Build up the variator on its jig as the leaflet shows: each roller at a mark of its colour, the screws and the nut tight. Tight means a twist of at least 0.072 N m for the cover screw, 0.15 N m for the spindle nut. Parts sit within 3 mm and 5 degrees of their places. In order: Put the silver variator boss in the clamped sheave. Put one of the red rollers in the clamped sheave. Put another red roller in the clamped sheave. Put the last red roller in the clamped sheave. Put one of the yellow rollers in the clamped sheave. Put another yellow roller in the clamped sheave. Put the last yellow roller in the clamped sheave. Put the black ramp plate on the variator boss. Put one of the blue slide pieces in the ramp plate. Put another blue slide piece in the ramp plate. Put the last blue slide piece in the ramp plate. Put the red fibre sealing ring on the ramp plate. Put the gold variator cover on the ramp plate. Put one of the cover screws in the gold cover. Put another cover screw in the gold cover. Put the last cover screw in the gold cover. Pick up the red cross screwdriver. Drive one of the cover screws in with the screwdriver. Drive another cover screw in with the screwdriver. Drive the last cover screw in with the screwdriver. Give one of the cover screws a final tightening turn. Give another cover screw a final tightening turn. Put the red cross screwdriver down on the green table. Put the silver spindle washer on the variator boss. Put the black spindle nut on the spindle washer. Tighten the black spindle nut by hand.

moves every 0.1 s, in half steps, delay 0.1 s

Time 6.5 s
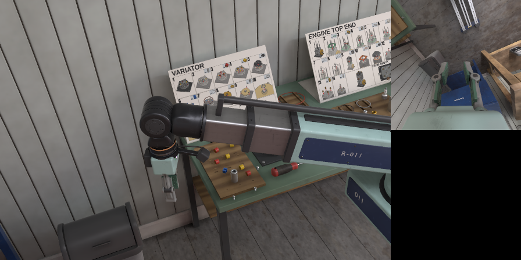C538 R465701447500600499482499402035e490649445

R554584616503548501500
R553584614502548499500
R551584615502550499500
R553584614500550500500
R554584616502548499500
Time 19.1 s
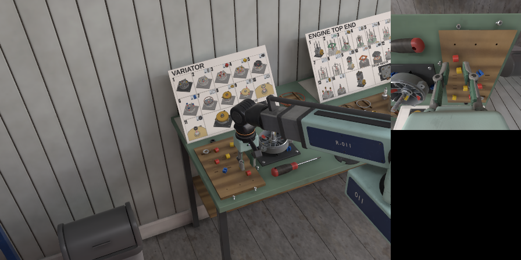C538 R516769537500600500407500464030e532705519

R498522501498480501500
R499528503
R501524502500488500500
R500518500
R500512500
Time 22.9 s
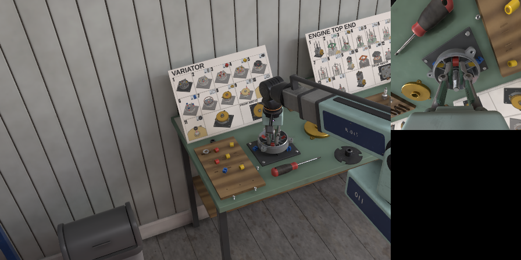C538 R542767564500600500402500519013e553704543

hold
R500500500500500500515
R500500500500500500505
hold
hold
hold
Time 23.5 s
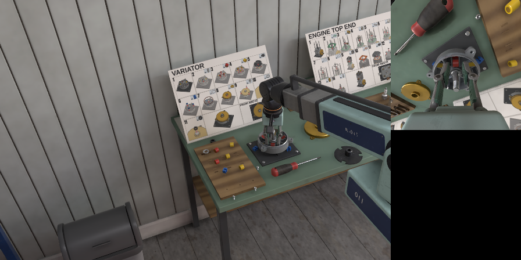C538 R542767564500600500402500519024e554704543

hold
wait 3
R500486500500500500504
R495474498500498500500
R464466495500490500500
R423470488500478500500
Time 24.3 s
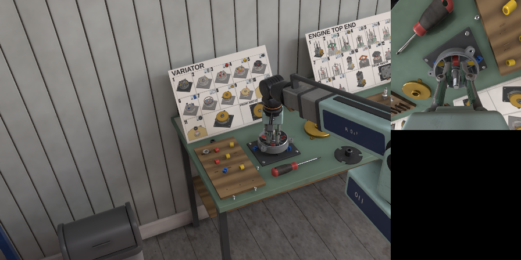C538 R542764564500600500402500518022e553702543

R383482483500462500500
R359496480500450500500
R346508477500440500500
R344518476498436501500
R346526477498436501500
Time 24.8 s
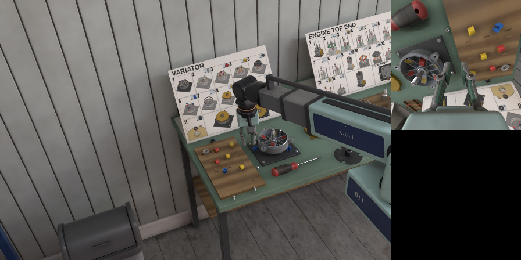C538 R516762560501600500401501487022e534700541

R354530478499442503500
R376530483501456502500
R404528485501470502500
R445518491
R473510495
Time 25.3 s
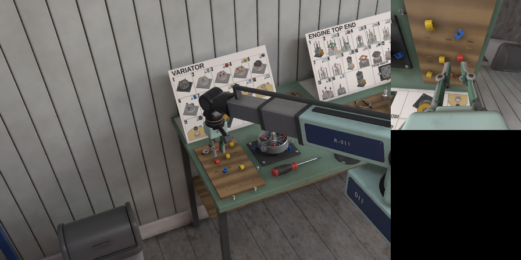C538 R490768556501600500411501454022e508705539

R493502499498498501500
hold
hold
hold
R504512500500504500500
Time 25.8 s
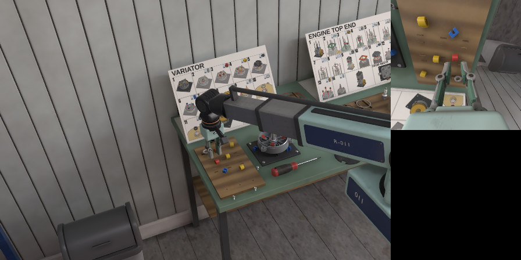C538 R488769555500600500412500452022e505706539

R504524500500506500500
R504530500500506500500
R502526499
R500518500
R500512500
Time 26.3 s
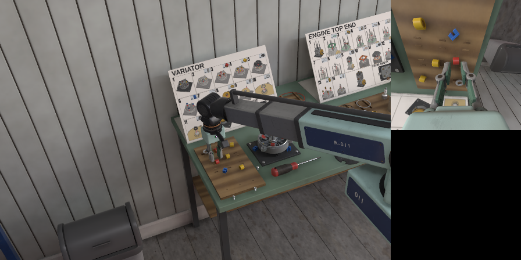C538 R488773555500600500411500455022e506710539

hold
hold
hold
R500500500500500500485
hold
hold
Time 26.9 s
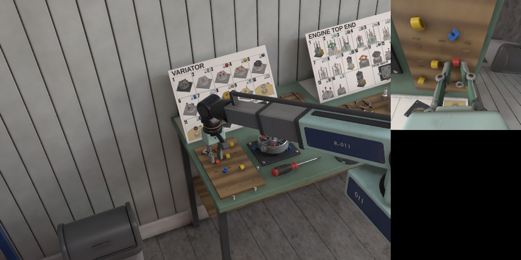C538 R488774555500600500411500455022e506711539

hold
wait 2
R500492500
R500478500
R503448501
R507418501
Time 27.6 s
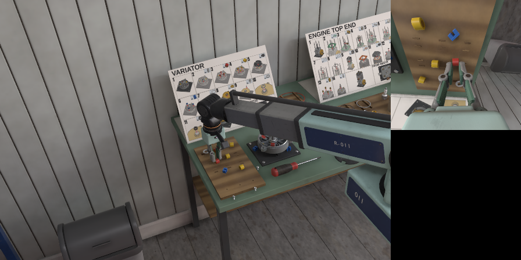C538 R488773555500600500411500455013e506710539

R517388503500490500500
R528372507500478500500
R543366510500462500500
R556368515500452500500
R574376520500444500500
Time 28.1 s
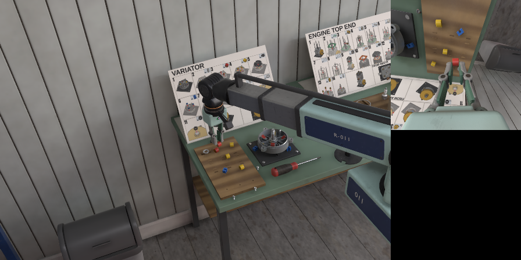C538 R492751556500600500416500446013e510691539

R587386522500440500500
R602400526500436500500
R614414529502432499500
R628438534502430499500
R633464535502428499500
